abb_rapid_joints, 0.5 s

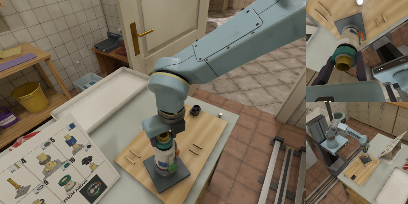R joints 17 34 36 99 -42 64 -140, 565 74 212, 0 0 -100, -47 -88 0, 54. Torso joints 555. Camera 411 306 603, 50 -54 -68, -79 -61 -9
MoveAbsJ [16.7,34.3,36.3,99.5,-41.5,63.6,-139.7], vmax, fine, tool0;
g_MoveTo 53.8;
Set_torso [555.5];

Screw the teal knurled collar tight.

MoveAbsJ [16.8,34.8,36.2,99.9,-41.5,62.5,-139.2], vmax, fine, tool0;
g_MoveTo 44.2;
